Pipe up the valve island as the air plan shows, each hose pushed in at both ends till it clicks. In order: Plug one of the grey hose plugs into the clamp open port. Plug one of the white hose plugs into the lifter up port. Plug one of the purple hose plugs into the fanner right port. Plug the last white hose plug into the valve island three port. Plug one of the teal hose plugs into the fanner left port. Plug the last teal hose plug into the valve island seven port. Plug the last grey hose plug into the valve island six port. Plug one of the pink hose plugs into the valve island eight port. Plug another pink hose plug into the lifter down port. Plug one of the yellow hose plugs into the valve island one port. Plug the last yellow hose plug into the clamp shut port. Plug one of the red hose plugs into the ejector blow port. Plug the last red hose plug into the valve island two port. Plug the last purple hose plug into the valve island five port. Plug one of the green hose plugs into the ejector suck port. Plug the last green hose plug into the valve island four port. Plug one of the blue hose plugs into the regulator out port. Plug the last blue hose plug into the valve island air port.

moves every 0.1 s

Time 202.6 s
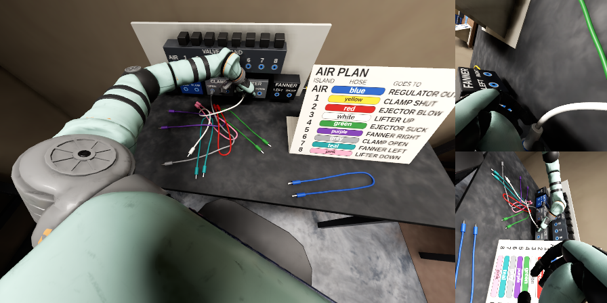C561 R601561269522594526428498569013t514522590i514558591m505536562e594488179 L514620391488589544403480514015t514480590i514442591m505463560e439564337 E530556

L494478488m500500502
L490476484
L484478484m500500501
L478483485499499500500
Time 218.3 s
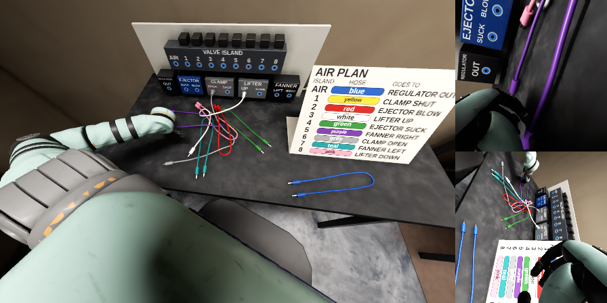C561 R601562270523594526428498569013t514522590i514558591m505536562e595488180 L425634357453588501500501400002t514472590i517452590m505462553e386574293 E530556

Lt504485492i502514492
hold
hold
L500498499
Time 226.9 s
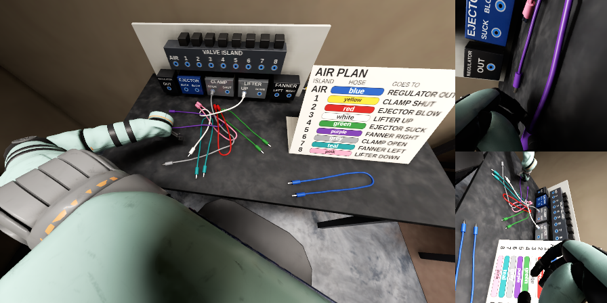C561 R601562270522594526428498569013t514522590i514558591m505536562e594488180 L422634357449586506499506400002t513472589i516452591m505462553e385574291 E530556

hold
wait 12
Lt504485492i503513493
hold
hold
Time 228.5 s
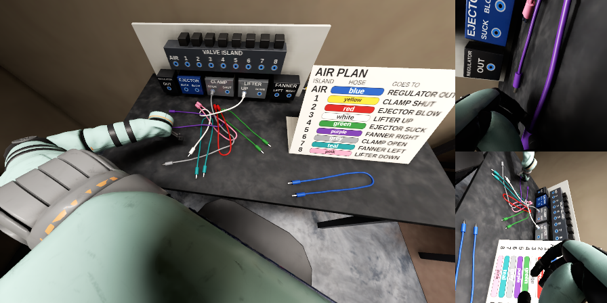C561 R601562270522594526428498569013t514522590i514558591m505536562e594488180 L422634357449586506499506400002t514472589i515452591m505462553e385574291 E530556

hold
hold
hold
hold
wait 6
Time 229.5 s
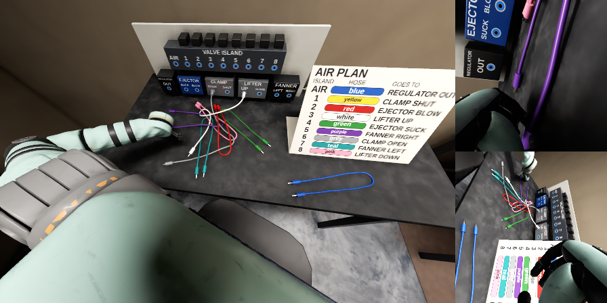C561 R601562270522594526428498569013t514522590i514558591m505536562e594488180 L422634357449586506499506400002t515472589i515452590m505462553e385574291 E530556

L499500499
L499499499
L499497499
L498496499
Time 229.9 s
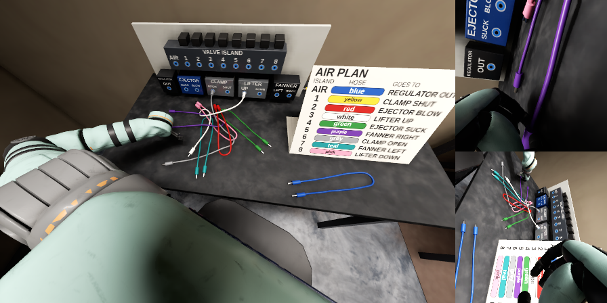C561 R601562270523594526428498569013t514522590i514558591m505536562e595488180 L422633356449586505499506400002t515472589i515452591m505462553e385574290 E530556

L495495499t501489495i502510495
L491494499500499501500t500494497i501506497m500499499
L487494499500498501500i501506498e495487499
L484493499500498500500i501506497
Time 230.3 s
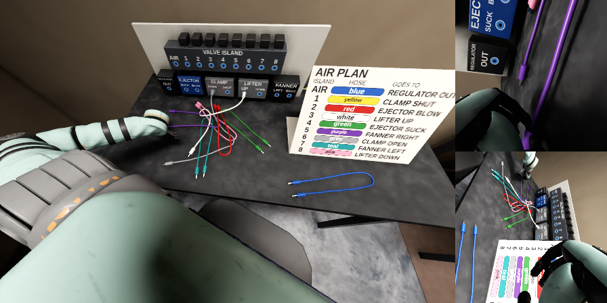C561 R601562270523594526428498569013t514522590i514558591m505536562e595488180 L418632357449586504501506400003t515472589i515451592m505462552e383570290 E530556

L482493499499498500500
L481493499499498500500
L483493499500498500500i501508496m500501501
L486494499
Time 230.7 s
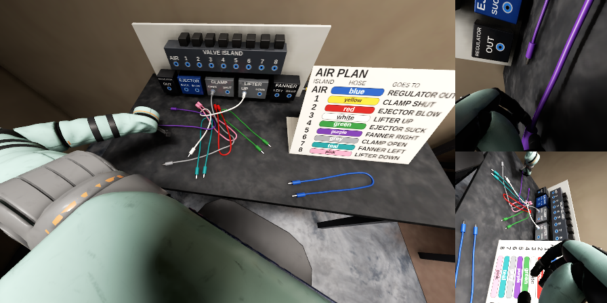C561 R601562270523594526428498569013t514522590i514558591m505536562e595488180 L410629356449586502504505400003t514472589i515451592m505462552e380563288 E530556

L489495499500499501500t501494498i501507497
L492495499
L495497499
hold
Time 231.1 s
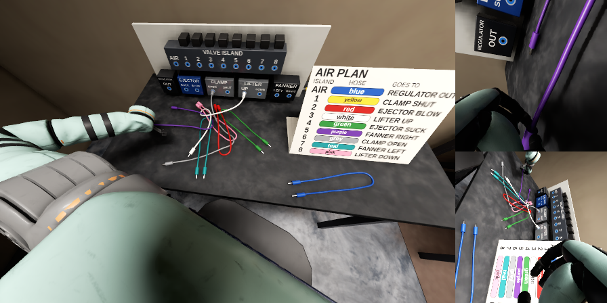C561 R601562270523594526428498569013t514522590i514558591m505536562e595488180 L407628356448586502505505400003t515472589i515452592m505463553e379560287 E530556

hold
hold
hold
L500499495500498499500
L500500491500497498500
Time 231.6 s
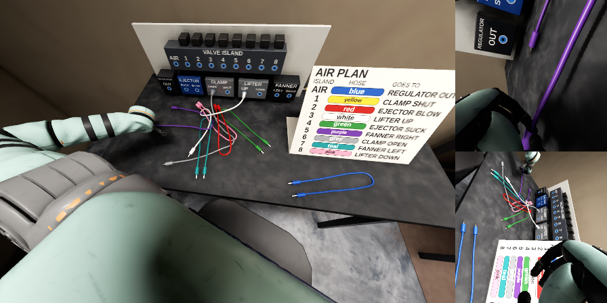C561 R601562270523594526428498569013t514522590i514558591m505536562e595488180 L407629356449586501506505400003t515472589i515452592m505463553e379560287 E530556

L501502488500497498500
L502503485500496498500
L502504484501495498500
L502504485501494497500e499506493
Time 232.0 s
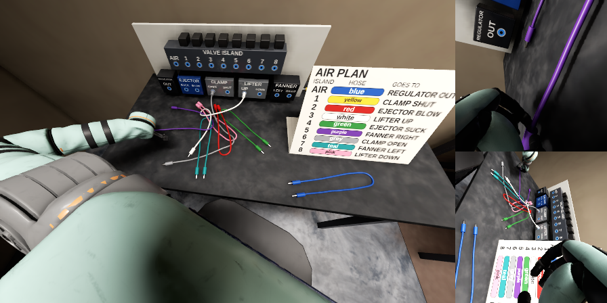C561 R601562270523594526428498569013t514522590i514558591m505536562e595488180 L408631349452588498513505401003t515472589i515452592m505463553e379563283 E530556

L502503487501495497500
L502504489501496497500
L502503491501496498500
L502502494501497499500
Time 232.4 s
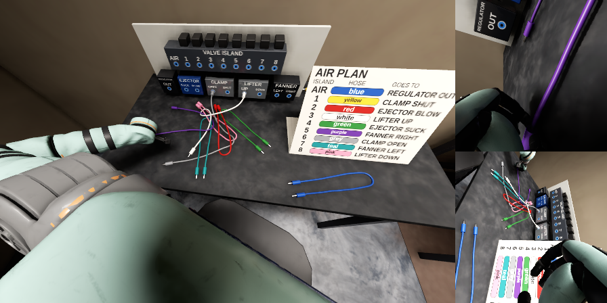C561 R601562270523594526428498569013t514522590i514558591m505536562e595488180 L409633345456590497520506402003t515472589i515452592m505463553e378565280 E530556

L501501496
hold
hold
hold
Lt500497499i501504498
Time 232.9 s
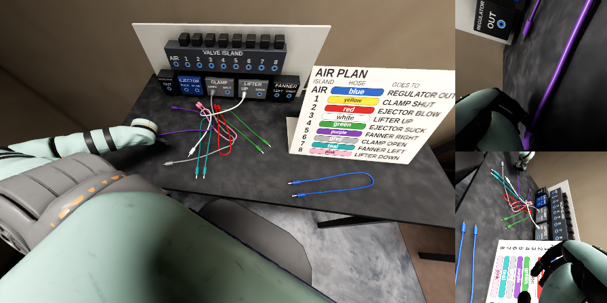C561 R601562270523594526428498569013t514522590i514558591m505536562e595488180 L409634344456590497520506402003t515472589i515452592m505463553e378566280 E530556

Lt499500500i500501500
Lt500501500i500499500
Lt500502500i500498500
Lt500502500i500498499
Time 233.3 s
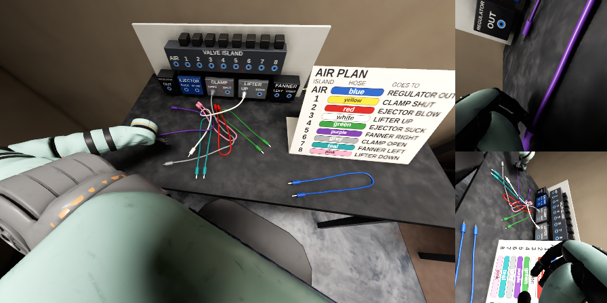C561 R601562270523594526428498569013t514522590i514558591m505536562e595488180 L409634344456590497520506402006t514474589i515449593m505463553e378566280 E530556

Lt500503500i500497499
Lt500507500i499491499m500501503
Lt500506501i499493500m500501506
Lt500502501i499495500m500501507
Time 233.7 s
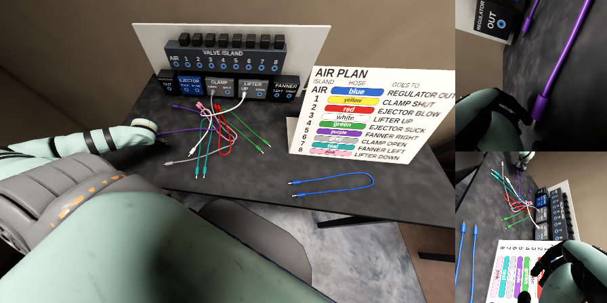C561 R601562270523594526428498569013t514522590i514558591m505536562e595488180 L409634344456590497520506402015t514481590i514442592m505464557e378566280 E530556

Lt500500501m500500505
Lm500500504
hold
L500497499
L500494499
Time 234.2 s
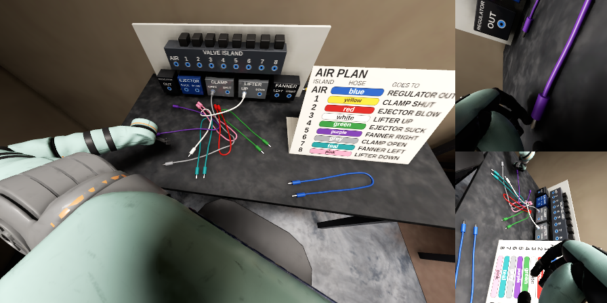C561 R601562270523594526428498569013t514522590i514558591m505536562e595488180 L409633344456590497520506402015t514480591i514441592m505464562e378566280 E530556

L500490499
L500484499
L501479499
L500474499
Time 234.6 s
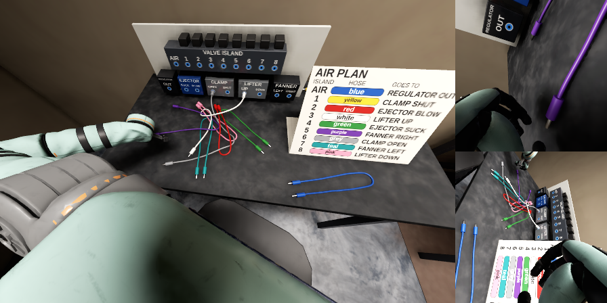C561 R601562270523594526428498569013t514522590i514558591m505536562e595488180 L409627344456590497520506402015t514480591i514441592m505464562e377562279 E530556

L500472500e496481500
L501472500e497483500
L501477499e498490498
L499483499e499493498
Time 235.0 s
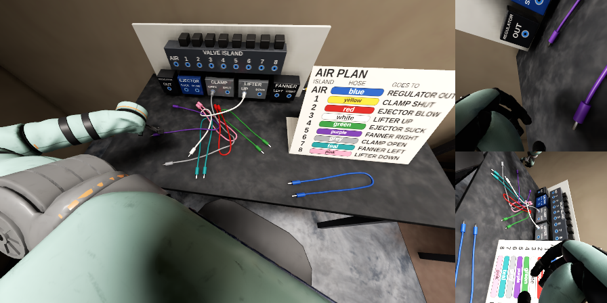C561 R601562270523594526428498569013t514522590i514558591m505536562e595488180 L409616344456590497520506402015t514480591i514441592m505464562e376556279 E530556

L499489499
hold
hold
hold
hold
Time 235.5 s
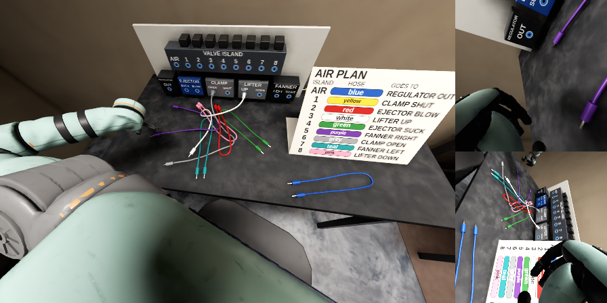C561 R601563270523594526428498569013t514522590i514558591m505536562e595488180 L409614344456590497520506402015t514480591i514441592m505464562e376555279 E530556

B500499501
B502492507
B506478518
B511465529
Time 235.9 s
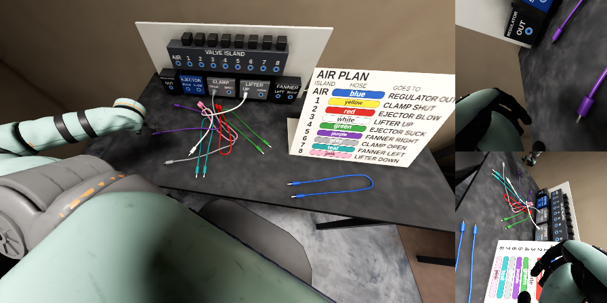C561 R602562270523594525428499569013t514522590i514558591m505536562e598488179 L410615344457590496521506402015t514480591i514441592m505464562e379555278 E530556

B514455538
B516450542
B515451541
B513457536
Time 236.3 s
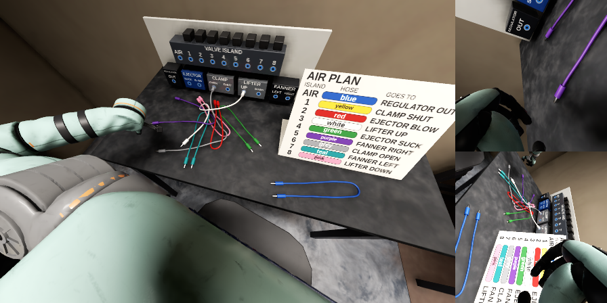C561 R601563270522594526428498569013t514522590i514558591m505536562e594489181 L409613344455589497520507402015t514480591i514441592m505464562e374555280 E530556

B510468527
B505483515
B502491507
B502485511
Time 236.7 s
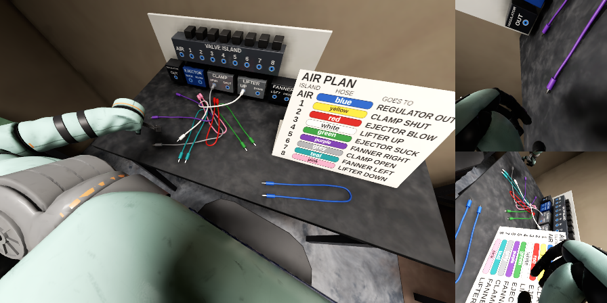C561 R601563270522594525428498569013t514522590i514558591m505536562e594488181 L408614344456590497520506402015t514480591i514441592m505464562e375555278 E530556

B504472521
B506459530
B508450537
B509446540
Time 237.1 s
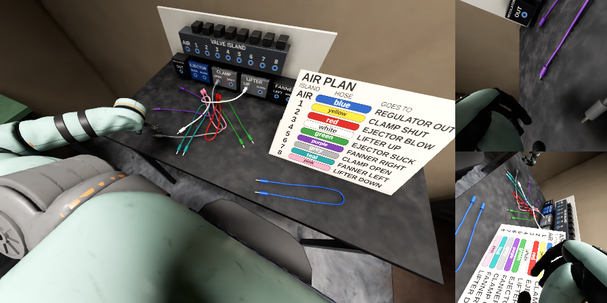C561 R603562269523594526428498570013t514522590i514558591m505536562e598489180 L411614344456590497520506402015t514480591i514441592m505464562e378555279 E530556

B509447539
B508454534
B506464527
B503478517
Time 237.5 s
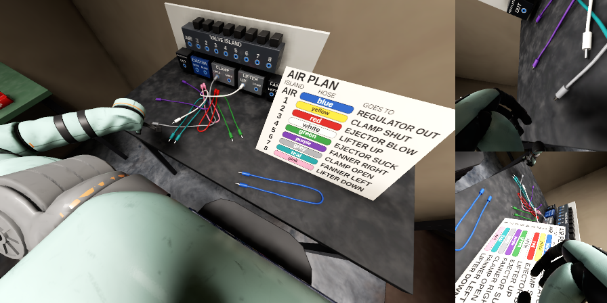C561 R601563270522594526428498569013t514522590i514558591m505536562e593488181 L408613345455589497520507402015t514480591i514441592m505464562e374555279 E530556

B501492506
hold
hold
hold
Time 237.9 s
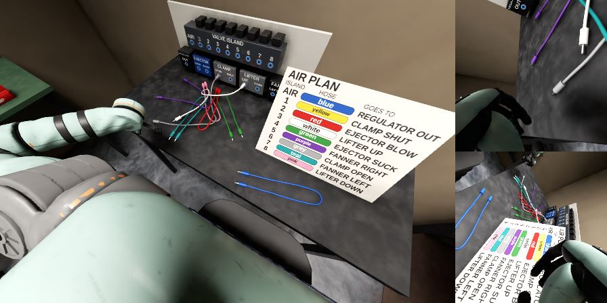C561 R601562270523594525428499569013t514522590i514558591m505536562e596488180 L409614344456590497521506402015t514480591i514441592m505464562e377555278 E530556

hold
hold
hold
hold
